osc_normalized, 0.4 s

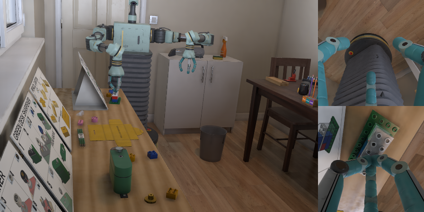R 639 -115 74, 0 0 -100, 10 100 0, 0, tips 0 -6 146, 4 3 147, -5 3 146. L 331 395 156, 0 0 -100, 99 -11 0, 76, tips 0 46 147, 39 -23 147, -40 -23 146. Base. Camera 2674 -160 598, -95 15 -29, 13 99 7

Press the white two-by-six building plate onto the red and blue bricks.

[0.002, 0.000, -0.045, 0.000, 0.000, 0.000, 0.31, 0.000, 0.000, 0.000, 0.000, 0.000, 0.000, 0.000, 0.000, 0.000, 0.000, 0.000, 0.000, 0.000, 0.000, 0.000, -0.08, 0.000, 0.000, 0.000, 0.000, 0.000, 0.000, 0.000, 0.000, 0.000, 0.000, 0.000, 0.000]
